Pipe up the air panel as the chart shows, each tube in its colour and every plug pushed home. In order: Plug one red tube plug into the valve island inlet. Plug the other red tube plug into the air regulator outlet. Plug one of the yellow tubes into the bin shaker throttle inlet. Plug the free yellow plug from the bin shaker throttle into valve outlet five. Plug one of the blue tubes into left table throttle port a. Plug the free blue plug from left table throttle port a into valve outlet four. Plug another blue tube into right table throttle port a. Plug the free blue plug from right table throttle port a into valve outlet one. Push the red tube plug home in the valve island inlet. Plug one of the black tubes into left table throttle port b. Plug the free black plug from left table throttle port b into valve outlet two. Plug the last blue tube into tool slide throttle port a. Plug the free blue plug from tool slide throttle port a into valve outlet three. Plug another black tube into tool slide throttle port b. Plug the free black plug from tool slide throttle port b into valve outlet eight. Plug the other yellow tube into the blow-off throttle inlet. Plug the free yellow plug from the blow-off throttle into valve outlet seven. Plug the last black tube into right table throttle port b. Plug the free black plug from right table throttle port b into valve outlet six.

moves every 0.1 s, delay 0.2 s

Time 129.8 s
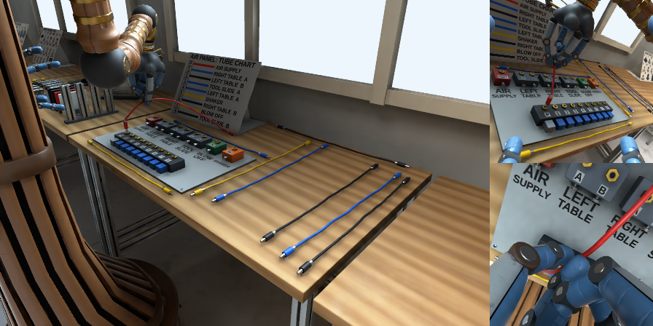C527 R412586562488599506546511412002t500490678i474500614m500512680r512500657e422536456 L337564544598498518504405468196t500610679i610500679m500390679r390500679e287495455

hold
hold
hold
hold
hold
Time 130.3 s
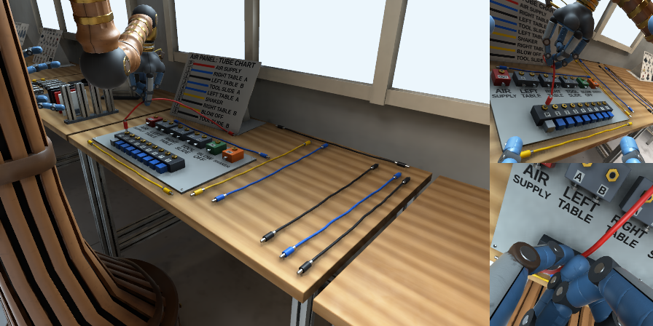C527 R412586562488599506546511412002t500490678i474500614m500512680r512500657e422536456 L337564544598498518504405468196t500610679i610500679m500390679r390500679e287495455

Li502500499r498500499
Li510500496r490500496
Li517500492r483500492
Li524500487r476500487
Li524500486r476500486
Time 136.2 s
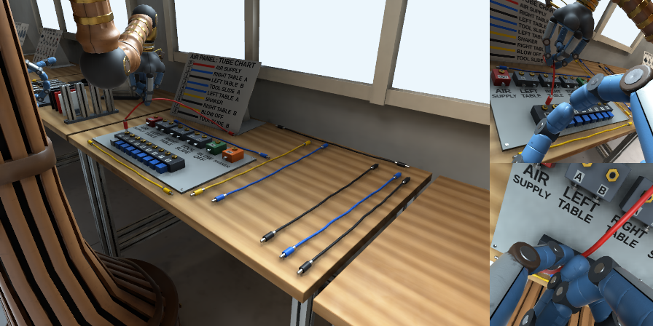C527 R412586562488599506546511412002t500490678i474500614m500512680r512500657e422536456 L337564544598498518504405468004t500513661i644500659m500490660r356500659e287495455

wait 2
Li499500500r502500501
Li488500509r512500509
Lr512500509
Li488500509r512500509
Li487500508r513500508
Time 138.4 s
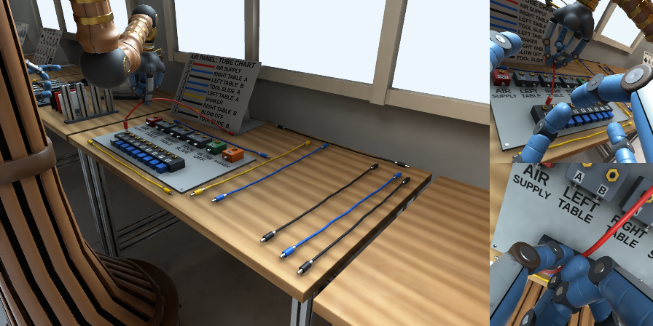C527 R412586562488599506546511412002t500490678i474500614m500512680r512500657e422536456 L337564544598498518504405468007t500513664i580500685m500487663r421500685e287495455

Li486500500r514500499
Li486500499r514500499
Li487500499r512500499
Li488500499r510500500
Li490500500r510500500
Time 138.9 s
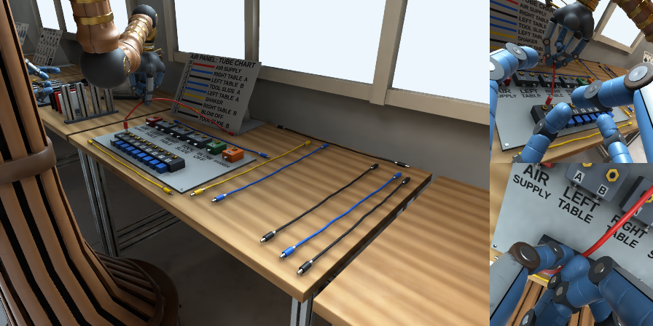C527 R412586562488599506546511412002t500490678i474500614m500512680r512500657e422536456 L337564544598498518504405468007t500514663i560500685m500487663r441500685e287495455

Li491500500r510500499
Li490500499r510500499
Li490500499r511500498
Li489500498r510500499
Li490500498r510500498
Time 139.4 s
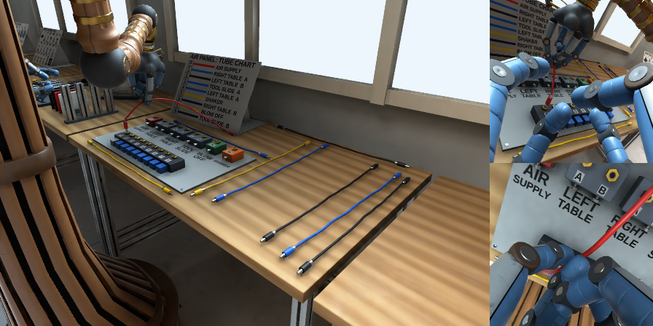C527 R412586562488599506546511412002t500490678i474500614m500512680r512500657e422536456 L337564544598498518504405468007t500514663i545500684m500487663r456500684e287495455

Li490500498r509500498
Li490500498r510500498
Li491500498r509500498
Li491500498r509500498
Li491500498r508500498
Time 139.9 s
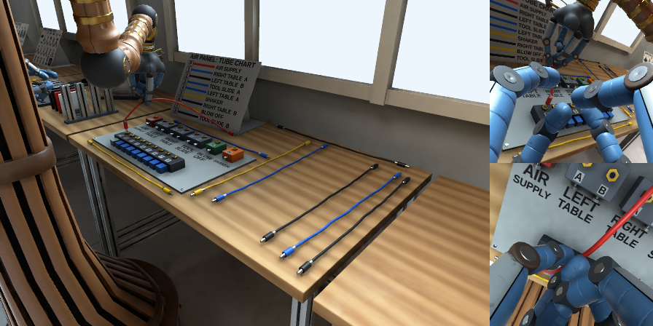C527 R412586562488599506546511412002t500490678i474500614m500512680r512500657e422536456 L337564544598498518504405468007t500514663i530500682m500487663r470500682e287495455

Li494500498r506500498
hold
hold
hold
hold
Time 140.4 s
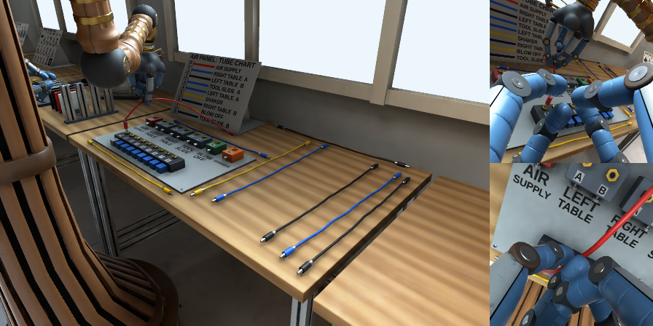C527 R412586562488599506546511412002t500490678i474500614m500512680r512500657e422536456 L337564544598498518504405468007t500514663i520500679m500487663r480500679e287495455

hold
hold
hold
Lm500499500
Lt500509507i513500504m500488508r487500504
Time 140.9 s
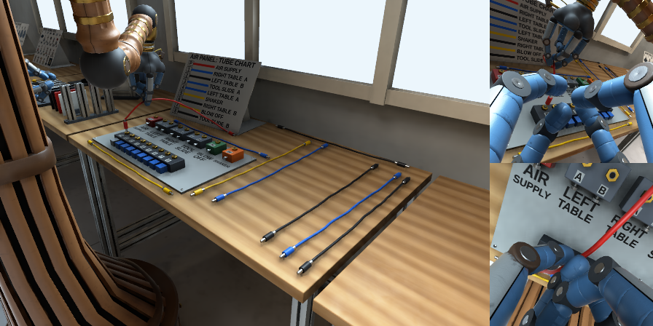C527 R412586562488599506546511412002t500490678i474500614m500512680r512500657e422536456 L337564544598498518504405468007t500514663i520500679m500487663r480500679e287495455

Lt500539520i542500509m500458520r458500509
Lt500574520i564500507m500431520r436500507
Lt500575511i576500496m500421509r424500496
Lt500554498m500444498
Lt500529494i532500492m500465494r468500492
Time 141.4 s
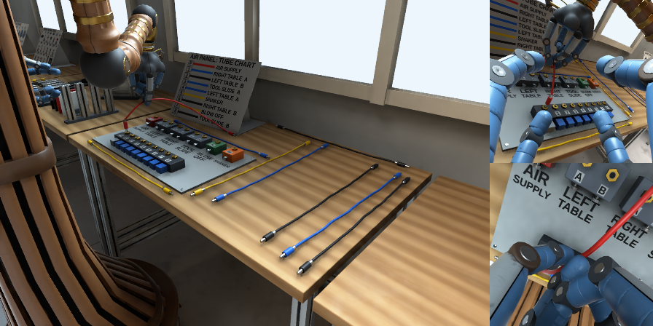C527 R412586562488599506546511412002t500490678i474500614m500512680r512500657e422536456 L337564544598498518504405468109t500566685i566500688m500438684r434500688e287495455

Lt500516495r488500496
Li505500498
hold
hold
R493496501499501499500 Lt500499500
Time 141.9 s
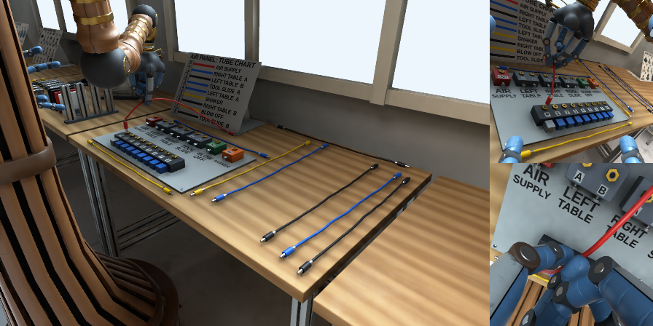C527 R412586562488599506546511412002t500490678i474500614m500512680r512500657e422536456 L337564544598498518504405468196t500611679i609500679m500391679r391500679e287495455

R484492504499502499500
R478491507498502498500
R474492509498502497500 Lt500499500
R470496510498502497500e485495518
R468502509497502497500
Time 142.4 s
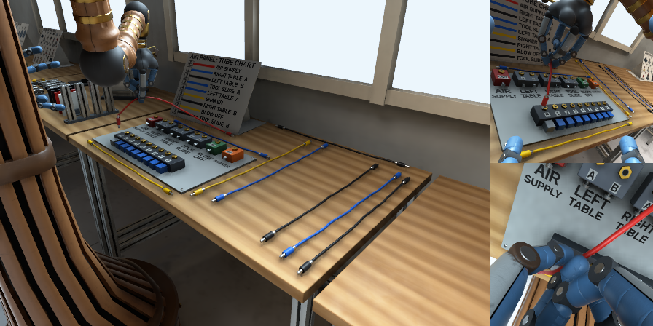C527 R404583565490599504544508410002t500490678i474500614m500512680r512500657e420536460 L337564543598498518504405468196t500610679i610500679m500391679r391500679e287495455

R467510508497501497500
R472517509498501497500
R481520507
R491520503500500499500
R499519501
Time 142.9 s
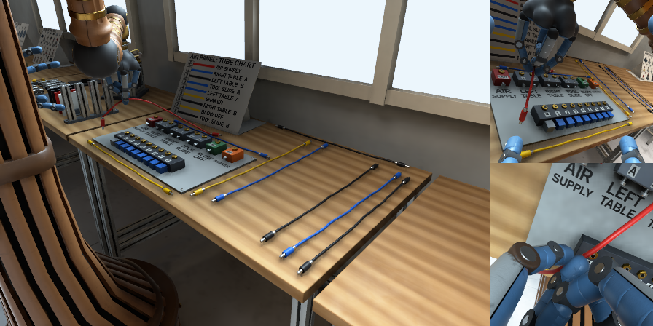C527 R388588570496600499542501409002t500490678i474500614m500512680r512500657e412533469 L337564544598498518504405468196t500610679i610500679m500391679r391500679e287495455

R503518500501500500500
R506515501
R508512503
R512509504
R516508505
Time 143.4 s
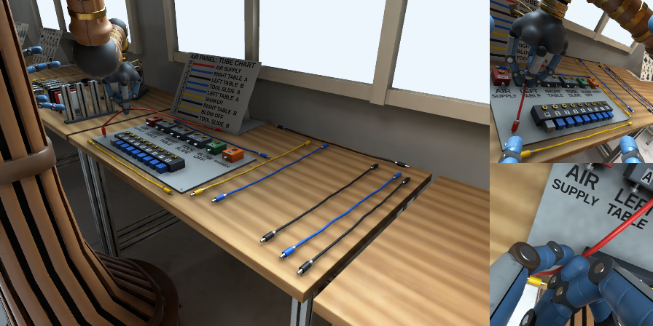C527 R388598571497600499542500409002t500490678i474500614m500512680r512500657e412532470 L337564543598498518504405468196t500610679i610500679m500391679r391500679e287495455

R516509505
R515510505
R513511504
R513513503
R512515503
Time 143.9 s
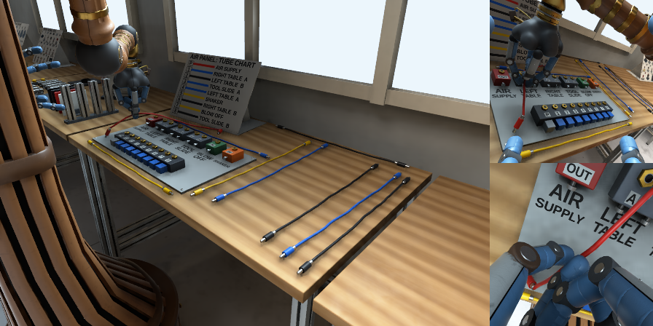C527 R396603574497600499542500409002t500490678i474500614m500512680r512500657e413532472 L337564544598498518504405468196t500610679i610500679m500391679r391500679e287495455

R511516502
R508513501
R506509500
R503505500
hold
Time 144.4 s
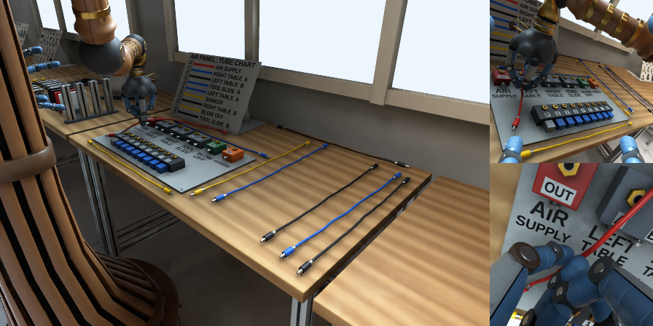C527 R401611576497600499542500409002t500490678i474500614m500512680r512500657e414532473 L337564544598498518504405468196t500610679i610500679m500391679r391500679e287495455

hold
hold
hold
R501499499
Rt500490503m500506501
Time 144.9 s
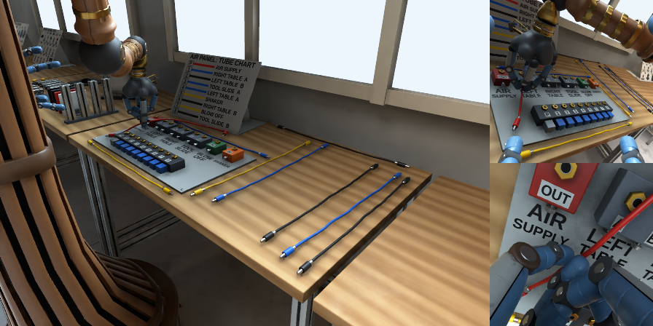C527 R402612576497600499542501409002t500490678i474500614m500512680r512500657e414532473 L337564544598498518504405468196t500610679i610500679m500391679r391500679e287495455

hold
Rt500490502
Rt500490502m500506501
Rt500490501m500506500
Rt500490501m500506500
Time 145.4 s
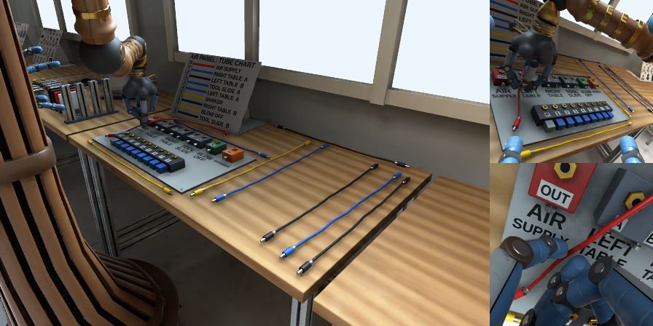C527 R402612576497600499542501409018t500480680i474500614m500518681r512500657e414532473 L337564544598498518504405468196t500610679i610500679m500391679r391500679e287495455

Rt500490501m500506500
Rt500490501m500506500
Rt500490500m500506500
Rt500490500m500506500
Rt500490500m500506500
